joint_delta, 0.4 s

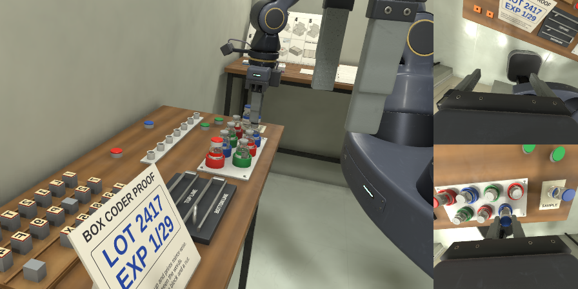R joints -4 23 -15 127 -29 30 29, 343 -259 82, 0 0 -100, -23 -97 0, 24. L joints -19 -5 -19 113 -23 74 7, 329 292 282, 0 0 -100, 0 -100 0, 110. Torso joints 530. Camera 425 597 353, 0 -92 -38, -100 -4 9

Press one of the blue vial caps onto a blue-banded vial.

R502510497501497488502494
